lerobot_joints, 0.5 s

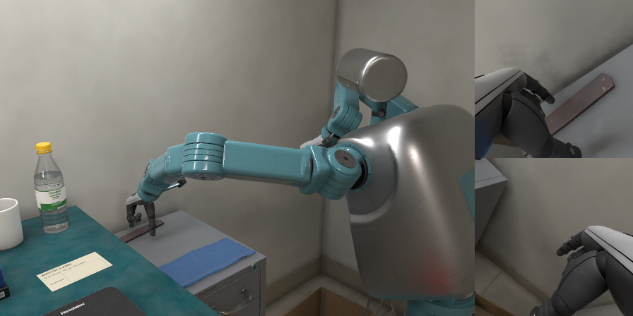R joints 145 4 -90 132 82 -97 128, 428 19 152, 0 0 -100, 100 0 0, 72, tips 15 -12 123, 15 105 123, 6 43 74. L joints -30 119 33 88 78 -33 47, 690 469 27, 0 0 -100, -98 -20 0, 50, tips 15 -3 124, 15 -91 125, 6 -44 74. Torso joints 6. Camera -351 1026 631, 70 -64 -32, -67 -74 -1
{"right_j1.pos": 144.7, "right_j2.pos": 3.8, "right_j3.pos": -90.0, "right_j4.pos": 132.2, "right_j5.pos": 81.6, "right_j6.pos": -96.6, "right_j7.pos": 127.7, "right_grip.pos": 75, "right_thumb_x.pos": 14.8, "right_thumb_y.pos": -12.3, "right_thumb_z.pos": 122.8, "right_index_x.pos": 14.9, "right_index_y.pos": 105.1, "right_index_z.pos": 123.2, "right_middle_x.pos": 6.2, "right_middle_y.pos": 43.3, "right_middle_z.pos": 74.0, "left_j1.pos": -30.1, "left_j2.pos": 118.7, "left_j3.pos": 32.7, "left_j4.pos": 87.5, "left_j5.pos": 78.4, "left_j6.pos": -32.7, "left_j7.pos": 46.8, "left_grip.pos": 52, "left_thumb_x.pos": 15.3, "left_thumb_y.pos": -2.5, "left_thumb_z.pos": 124.3, "left_index_x.pos": 15.2, "left_index_y.pos": -91.1, "left_index_z.pos": 125.3, "left_middle_x.pos": 6.1, "left_middle_y.pos": -43.6, "left_middle_z.pos": 74.0, "t1.pos": 6.3}

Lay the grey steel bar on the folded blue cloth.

{"right_j1.pos": 144.7, "right_j2.pos": 3.8, "right_j3.pos": -90.0, "right_j4.pos": 132.2, "right_j5.pos": 81.6, "right_j6.pos": -96.6, "right_j7.pos": 127.7, "right_grip.pos": 74, "right_thumb_x.pos": 14.8, "right_thumb_y.pos": -12.6, "right_thumb_z.pos": 122.7, "right_index_x.pos": 15.0, "right_index_y.pos": 105.2, "right_index_z.pos": 123.2, "right_middle_x.pos": 6.2, "right_middle_y.pos": 43.2, "right_middle_z.pos": 74.0, "left_j1.pos": -29.7, "left_j2.pos": 116.3, "left_j3.pos": 31.4, "left_j4.pos": 91.2, "left_j5.pos": 72.6, "left_j6.pos": -31.7, "left_j7.pos": 50.9, "left_grip.pos": 52, "left_thumb_x.pos": 15.2, "left_thumb_y.pos": -3.1, "left_thumb_z.pos": 124.2, "left_index_x.pos": 15.2, "left_index_y.pos": -91.1, "left_index_z.pos": 125.3, "left_middle_x.pos": 6.1, "left_middle_y.pos": -43.5, "left_middle_z.pos": 73.8, "t1.pos": 6.2}
